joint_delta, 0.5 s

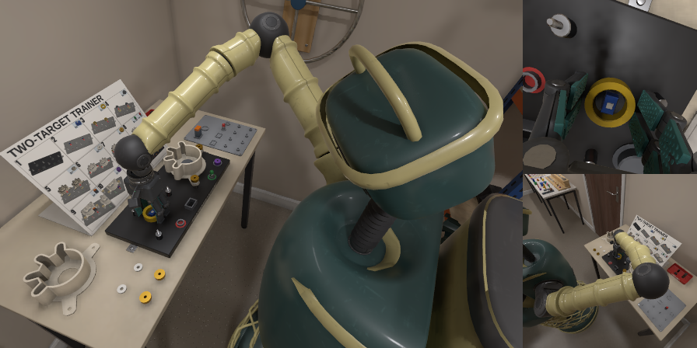R joints 125 24 60 118 -67 -64 -23, 591 24 42, 0 0 -100, 98 22 0, 63. Torso joints 420. Base. Camera 101 324 737, 31 -64 -70, -85 -51 9

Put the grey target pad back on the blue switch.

R514504507496518488490500 B500500500
